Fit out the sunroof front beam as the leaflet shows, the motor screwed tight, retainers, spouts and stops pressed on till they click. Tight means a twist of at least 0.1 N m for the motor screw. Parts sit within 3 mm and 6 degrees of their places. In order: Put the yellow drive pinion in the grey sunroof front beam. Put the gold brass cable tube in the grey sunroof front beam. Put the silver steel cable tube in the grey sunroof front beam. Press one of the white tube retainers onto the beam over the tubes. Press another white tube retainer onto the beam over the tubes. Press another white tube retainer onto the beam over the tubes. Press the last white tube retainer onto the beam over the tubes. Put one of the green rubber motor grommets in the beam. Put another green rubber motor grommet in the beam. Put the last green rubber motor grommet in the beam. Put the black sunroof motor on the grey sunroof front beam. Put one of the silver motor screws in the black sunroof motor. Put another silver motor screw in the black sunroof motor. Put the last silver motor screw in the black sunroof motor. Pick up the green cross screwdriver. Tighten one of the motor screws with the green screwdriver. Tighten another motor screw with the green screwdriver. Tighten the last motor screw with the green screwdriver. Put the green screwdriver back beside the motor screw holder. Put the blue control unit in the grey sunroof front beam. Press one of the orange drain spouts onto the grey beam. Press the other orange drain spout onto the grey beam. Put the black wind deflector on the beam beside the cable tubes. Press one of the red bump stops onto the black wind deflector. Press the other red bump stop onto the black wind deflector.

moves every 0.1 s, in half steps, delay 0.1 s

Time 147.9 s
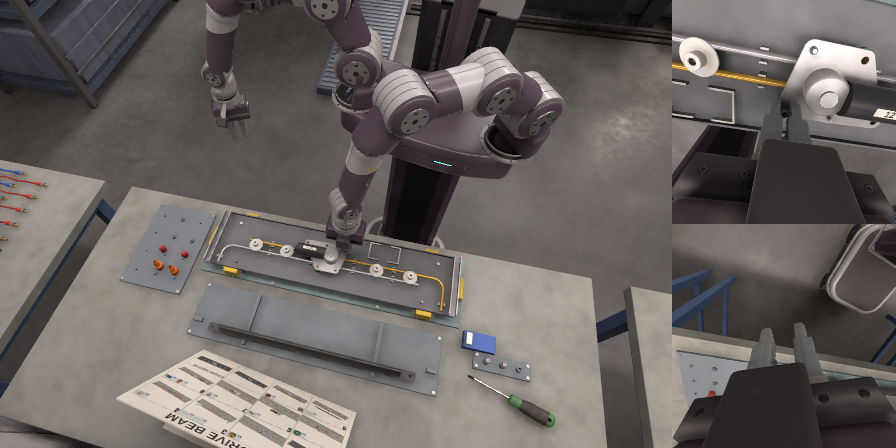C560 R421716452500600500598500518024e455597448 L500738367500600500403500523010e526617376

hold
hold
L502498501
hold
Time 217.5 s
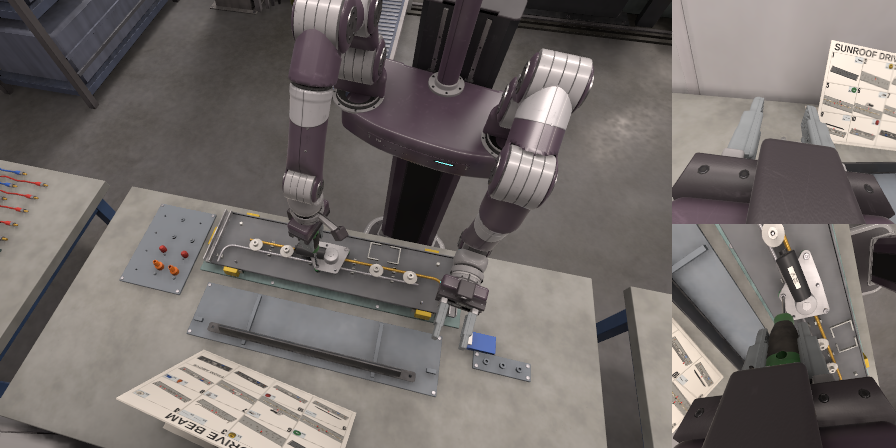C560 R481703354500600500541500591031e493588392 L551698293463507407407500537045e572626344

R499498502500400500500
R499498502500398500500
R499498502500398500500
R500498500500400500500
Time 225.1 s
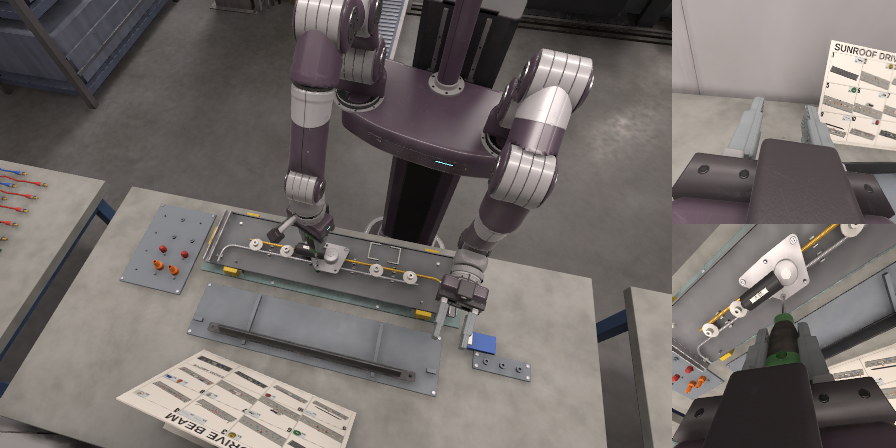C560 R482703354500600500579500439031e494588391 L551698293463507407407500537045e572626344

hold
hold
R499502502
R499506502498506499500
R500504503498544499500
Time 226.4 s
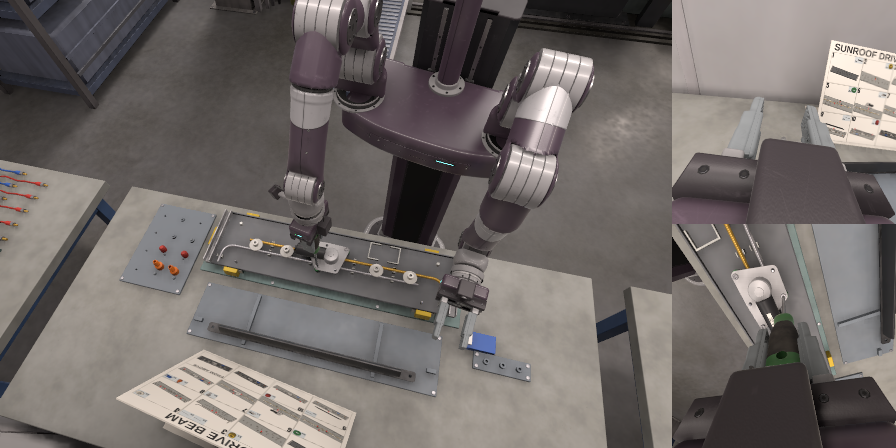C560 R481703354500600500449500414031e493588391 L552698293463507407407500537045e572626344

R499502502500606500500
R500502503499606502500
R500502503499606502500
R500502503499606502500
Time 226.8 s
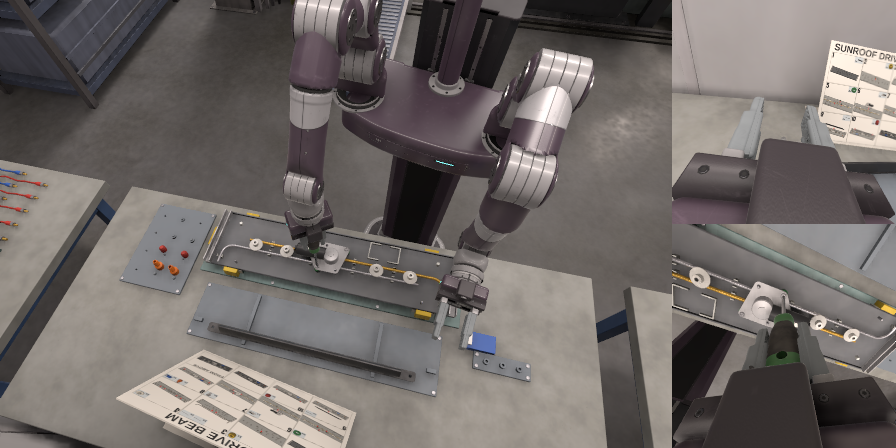C560 R481703354500600500403500477031e493588391 L552698293463507407407500537045e572626344

R500502503499606502500
R500502503499606502500
R500502503500606500500
R500502503500606500500
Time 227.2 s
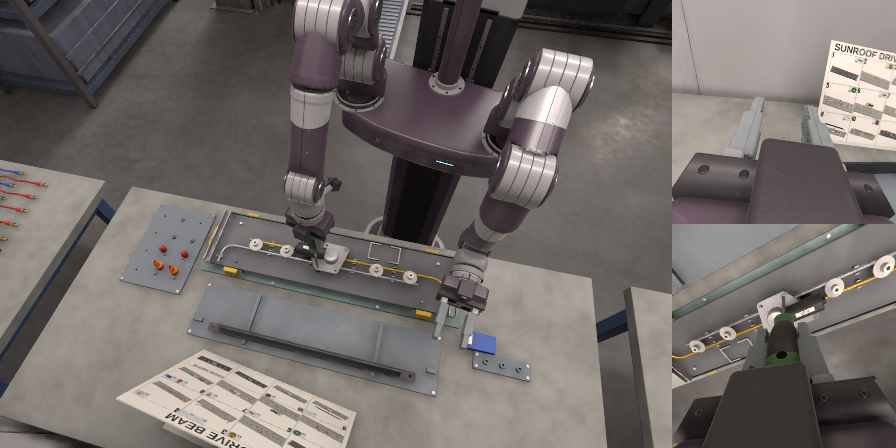C560 R481703354500600500416500554031e493588391 L552698293463507407407500537045e572626344

R500502503499606502500
R500502503499606502500
R500502503500608500500
R500502503500606500500
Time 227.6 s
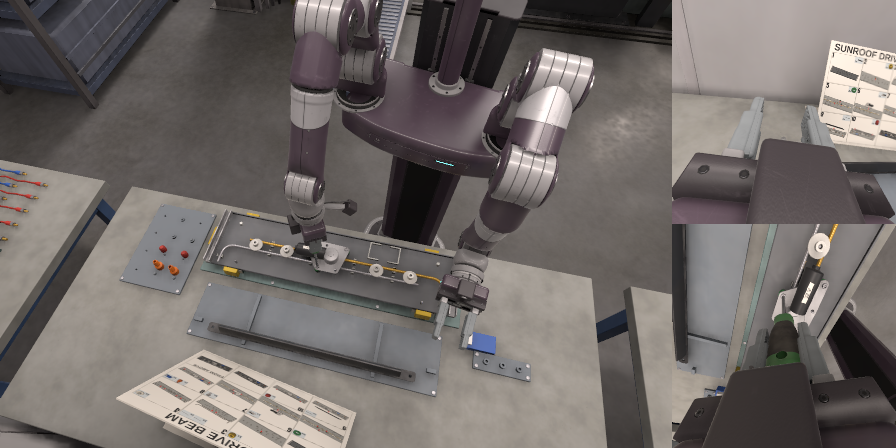C560 R481703354500600500481500598031e493588391 L552698293463507407407500537045e572626344

R500502503500606500500
R500502503502594501500
R502502501500582503500
R500502503499578502500
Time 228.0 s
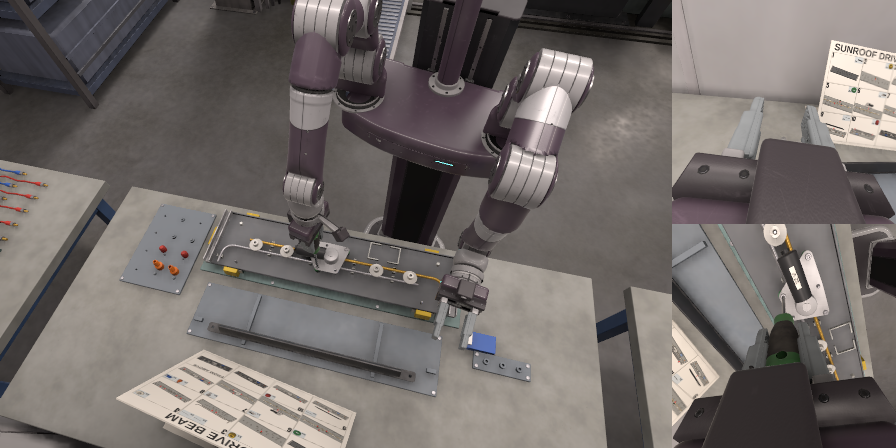C560 R481703354500600501552499585031e493589391 L552698293463507407407500537045e572626344

R500502503500576500500
R500502503500576500500
R500502503500578500500
R500502503500578500500
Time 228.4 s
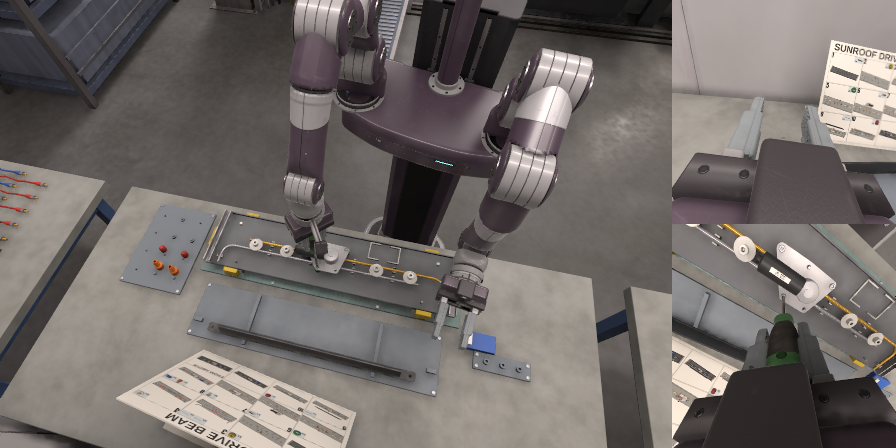C560 R481703354500600500590500543031e493589391 L551698293463507407407500537045e572626344

R502502501499572502500
R502502501499546502500
R500502503500518500500
hold
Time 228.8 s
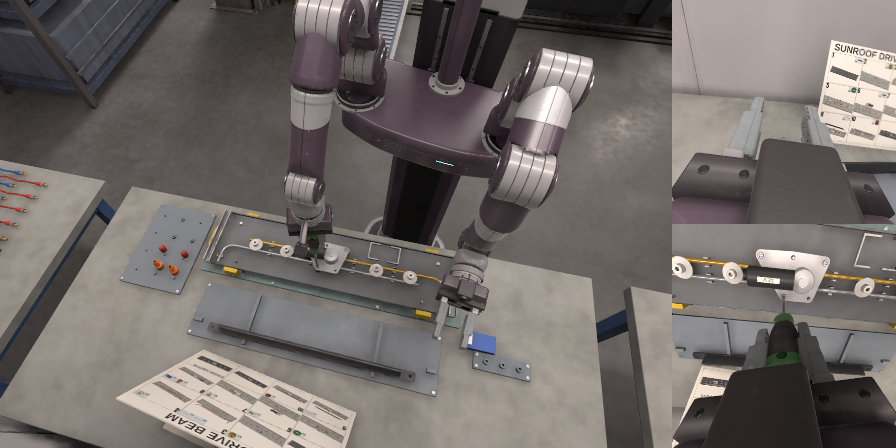C560 R481703354500600500600500505031e493589391 L552698293463507407407500537045e572626344

hold
R500500503500500500500
R500500503500496500500
R500500503500494500500
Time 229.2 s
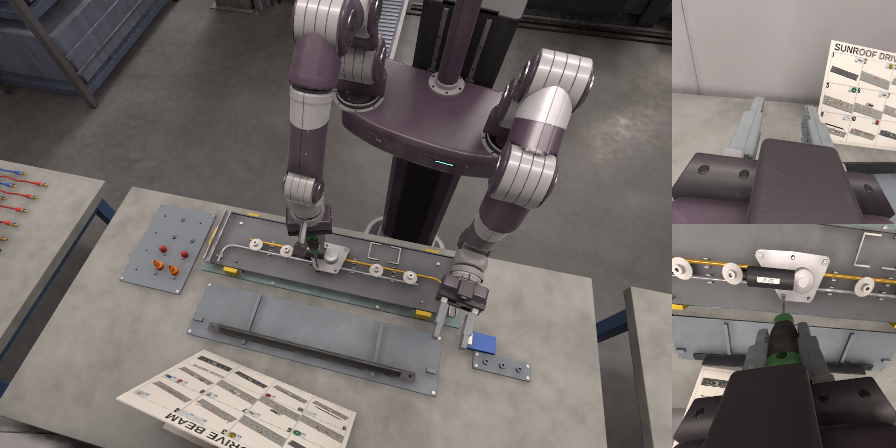C560 R481703354500600500600500505031e493589391 L552698293463507407407500537045e572626344

R500498503500494500500
R500498503500494500500
R502498501500492500500
R502496501500492500500
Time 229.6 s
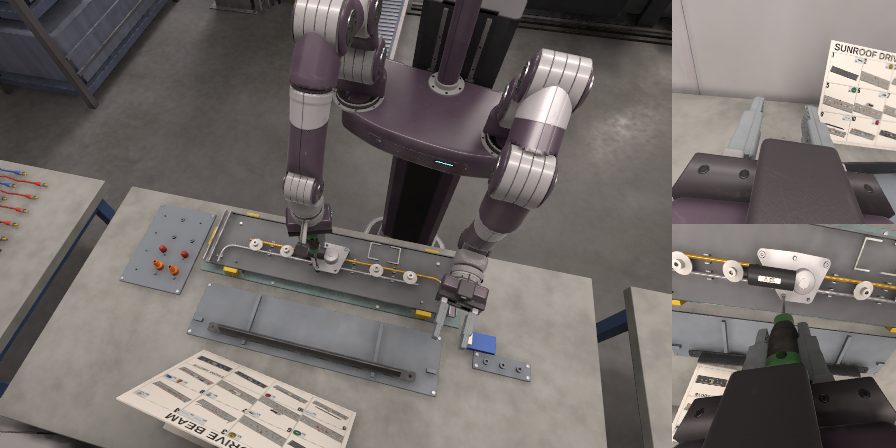C560 R481703354500600500600499510031e493589391 L551698293463507407407500537045e572626344

R500494503500494500500
R500482503500496500500
R500468503500496500500
R499454504500484500500
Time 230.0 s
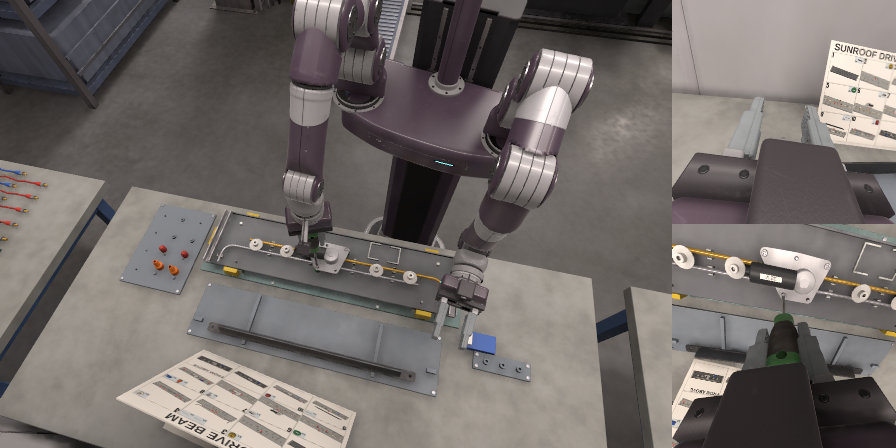C560 R481701354500600500599500514031e493587392 L551698293463507407407500537045e572626344

R498446506500468500500
R498460509501442498500
R499480512501418498500
R497492513500410500500
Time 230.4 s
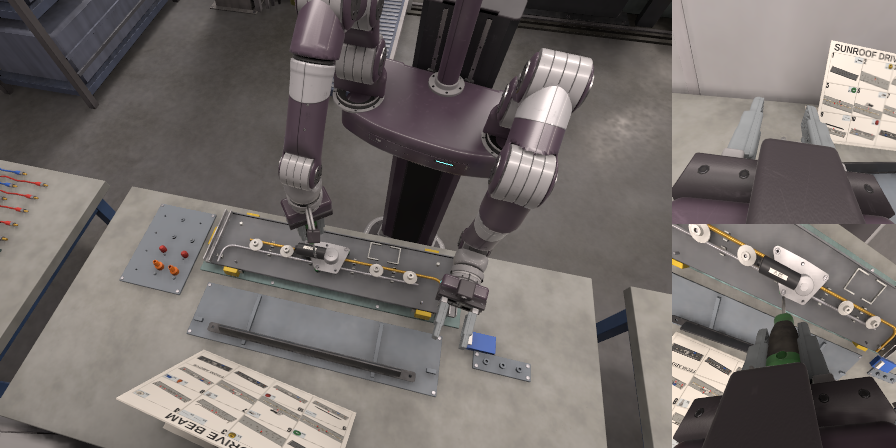C560 R481692355500600500588499547031e495582397 L552698293463507407407500537045e572626344

R495496514500408500500
R495498514500408500500
R496498515500410500500
R497498513501410498500
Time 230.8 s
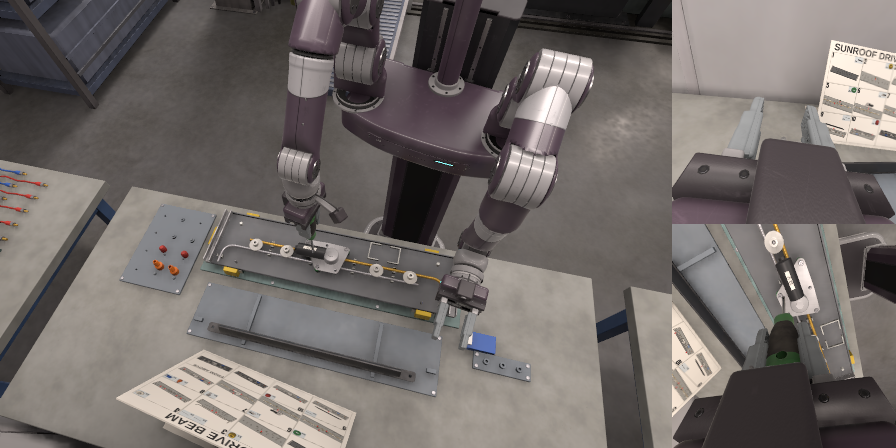C560 R480691357500600500536500593031e495581399 L551698293463507407407500537045e572626344

R497498513501410498500
R496498512500408500500
R496498512500408500500
R496498515500408500500
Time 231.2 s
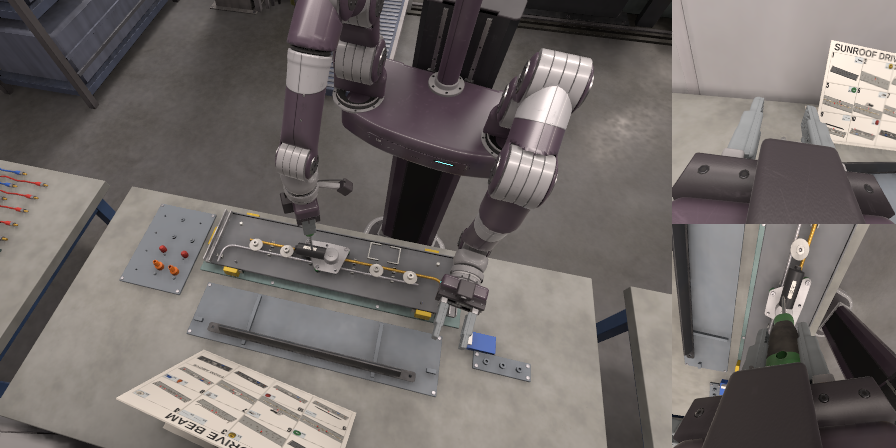C560 R479691360500600500467500595031e494580400 L551698293463507407407500537045e572626344

R496498515500408500500
R497498513500410500500
R497498513501408498500
R497498513503408500500
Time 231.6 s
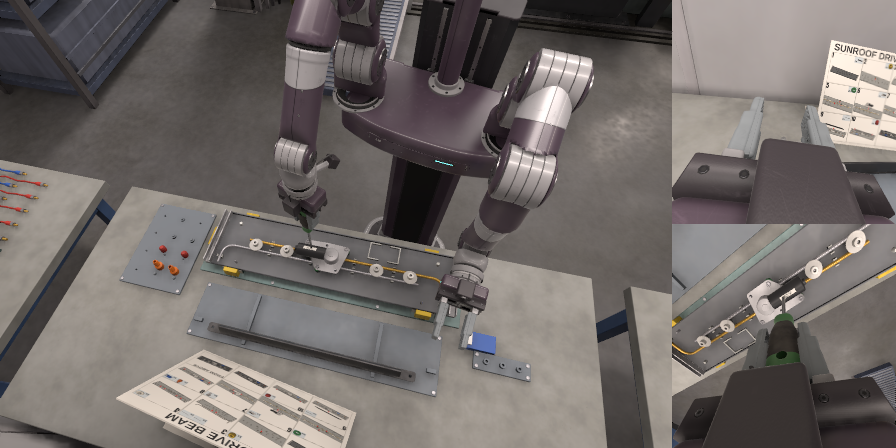C560 R478691362500600500414500551031e494579402 L551698293463507407407500537045e572626344

R497498513500410500500
R497498513500410500500
R496498515500408500500
R496498515500408500500
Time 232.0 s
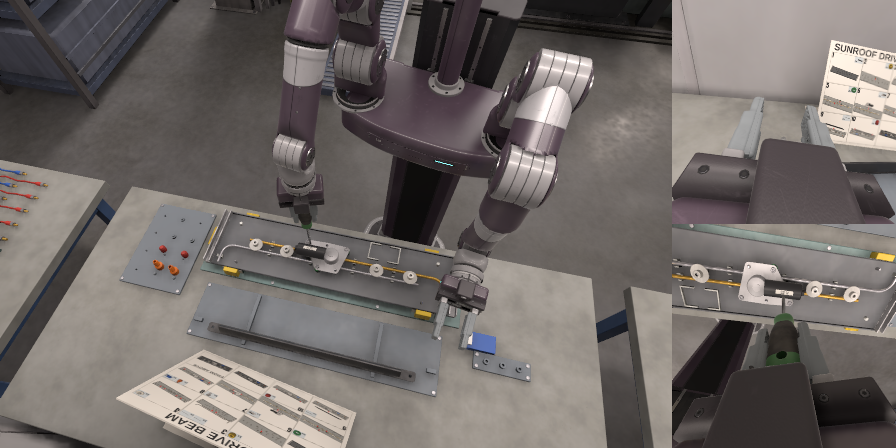C560 R477691365500600500402500483031e494579403 L551698293463507407407500537045e572626344

R496498512500408500500
R496498512500408500500
R497498513500408500500
R497498513500410500500e496494502
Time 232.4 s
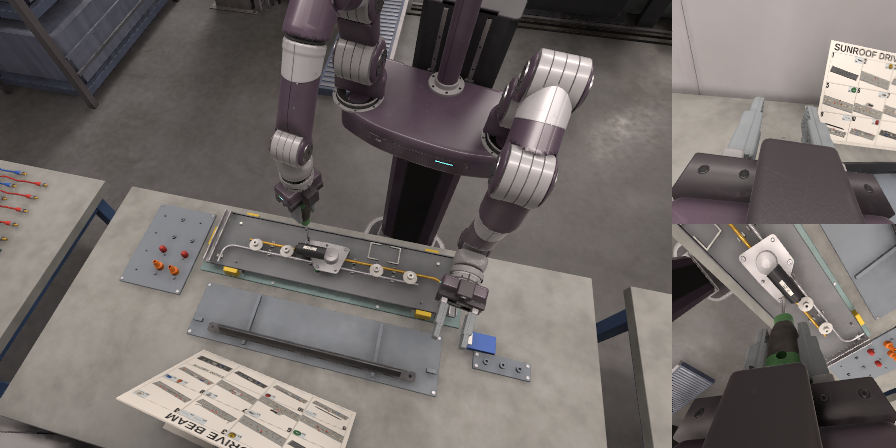C560 R476691367500600500437500423031e493578405 L551698293463507407407500537045e572626344

R497498513500408500500
R497498513500408500500
R497498513500408500500
R497500513500410500500
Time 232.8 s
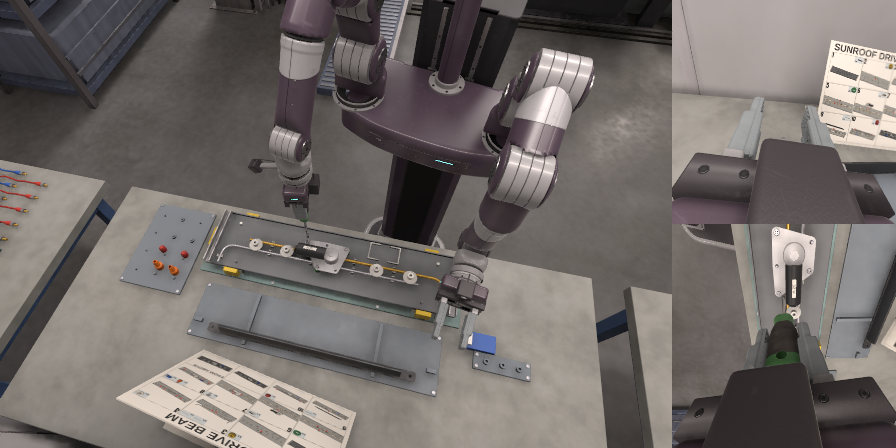C560 R475691370500600500502500400031e493577406 L551698293463507407407500537045e572626344

R497506513500412500500
R496514512500422500500
R497522510500440500500
R501528506500466500500
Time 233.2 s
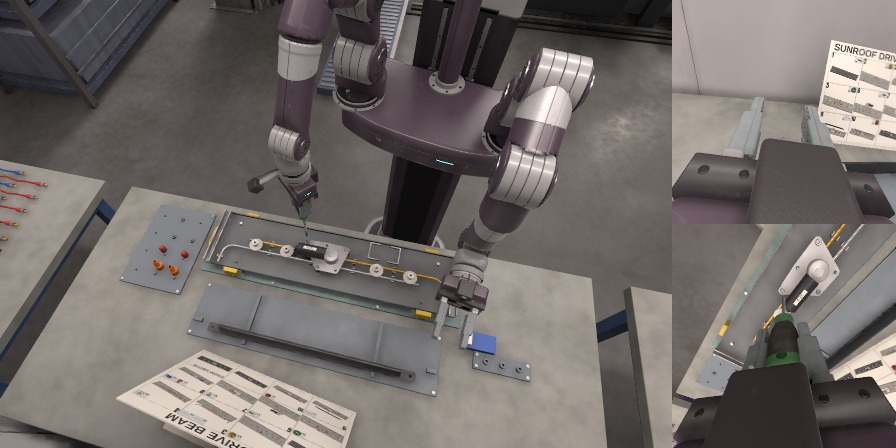C560 R474694372500600500560500420031e492577406 L551698293463507407407500537045e572626344

R500526503
R502516501
hold
hold
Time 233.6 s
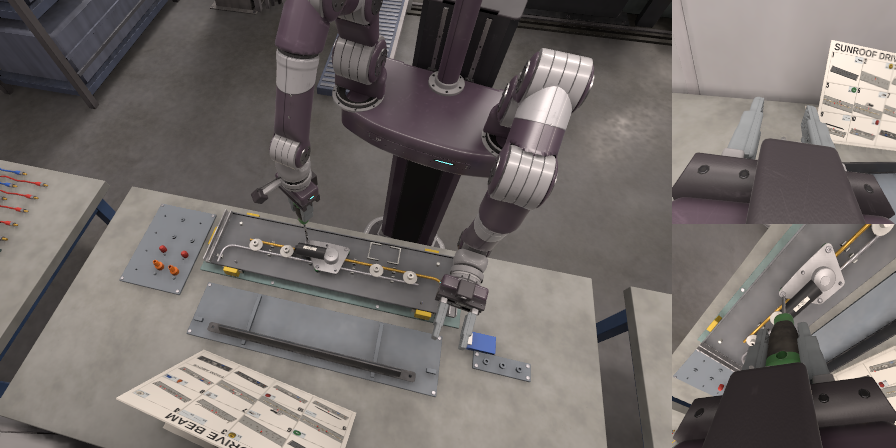C560 R474699372500600500568500426031e490581402 L551698293463507407407500537045e572626344

hold
hold
hold
R500502503498498499500
R500508503
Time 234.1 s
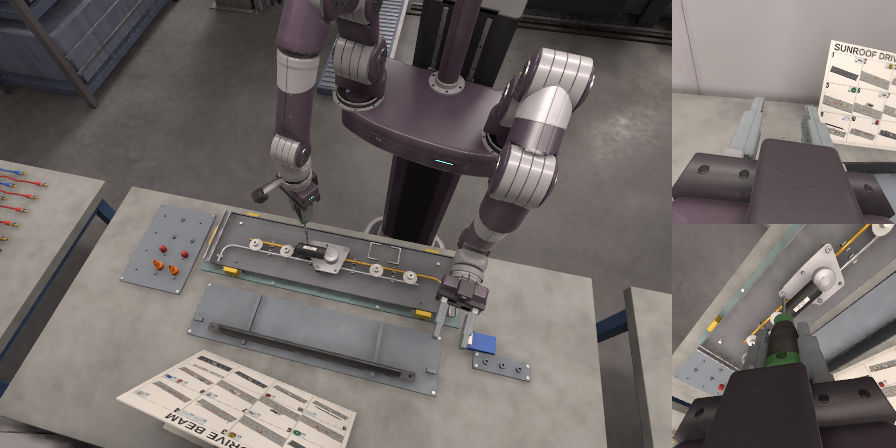C560 R474699372500600500567500426031e490581402 L551698293463507407407500537045e572626344

R500508503
R500508503
R500508503
R502508501500500500500
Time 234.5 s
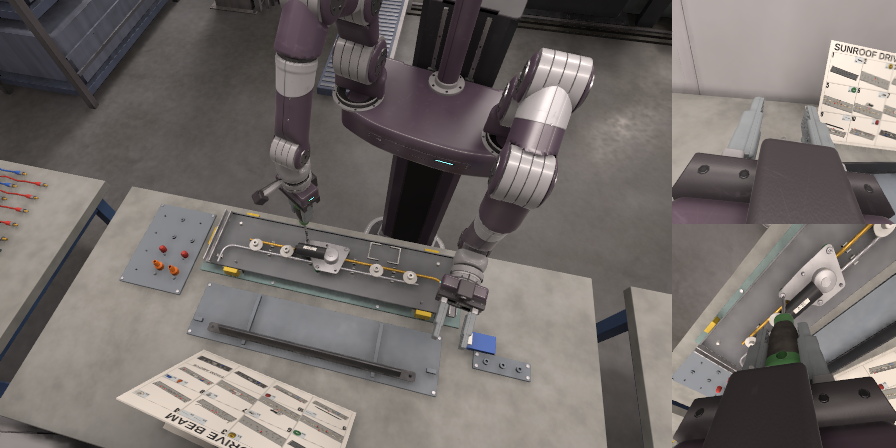C560 R474701373500600500568499427031e489582401 L551698293463507407407500537045e572626344

R502508501
R500498503
hold
hold
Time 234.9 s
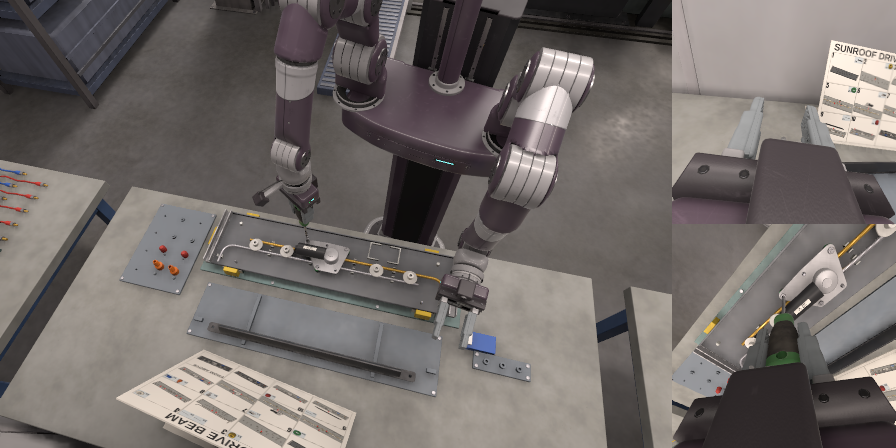C560 R474702373500600499568500427031e488583401 L552698293463507407407500537045e572626344

R502498501
hold
hold
R502500501500544500500
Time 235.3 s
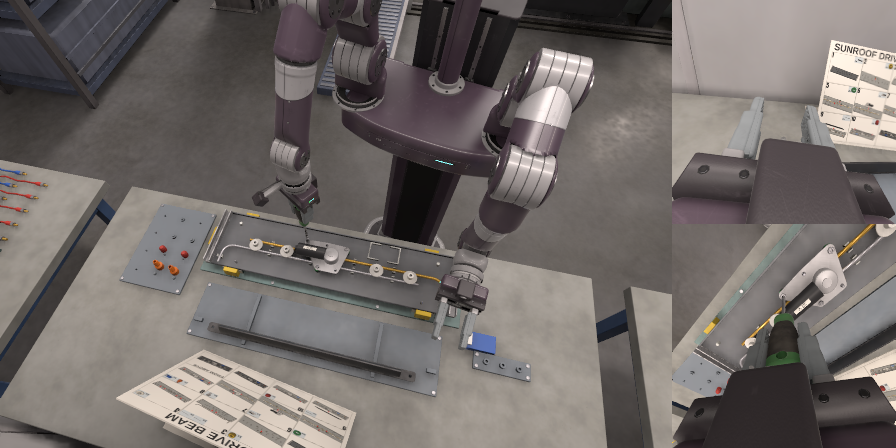C560 R474702373500600500568500427031e489583401 L551698293463507407407500537045e572626344

R502502501500588500500
R502502501500602500500
R500502500500606500500
R499504502500604500500
